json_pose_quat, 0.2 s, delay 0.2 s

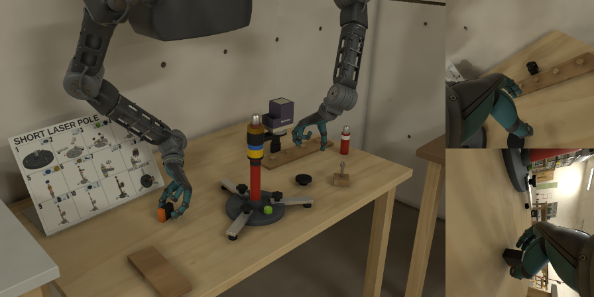R 32 -157 29, 15 -73 -67, 98 20 -1, 44, tips 15 17 125, 23 76 126, 7 77 125, -10 40 66. L 117 376 110, 0 0 -100, 97 24 0, 74, tips 15 -2 125, 24 -92 126, 6 -92 125, -10 -40 66. Base. Camera 1100 -794 805, -71 56 -42, 63 77 -2
{"right": {"position": [0.032, -0.157, 0.029], "rotation": [0.315, 0.576, 0.709, -0.260], "gripper": 0.044, "thumb": [0.015, 0.017, 0.125], "index": [0.023, 0.076, 0.126], "middle": [0.007, 0.077, 0.125], "ring": [-0.010, 0.040, 0.066]}, "left": {"position": [0.117, 0.376, 0.110], "rotation": [0.001, 0.615, 0.789, -0.002], "gripper": 0.074, "thumb": [0.015, -0.002, 0.125], "index": [0.024, -0.092, 0.126], "middle": [0.006, -0.092, 0.125], "ring": [-0.010, -0.040, 0.066]}, "base": [0.000, 0.000, 0.000]}

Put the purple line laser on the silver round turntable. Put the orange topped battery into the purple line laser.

{"right": {"position": [0.032, -0.158, 0.035], "rotation": [0.211, 0.604, 0.748, -0.173], "index": [0.024, 0.077, 0.126]}, "left": {"gripper": 0.075, "thumb": [0.015, -0.003, 0.125], "index": [0.024, -0.093, 0.126], "ring": [-0.010, -0.041, 0.066]}}
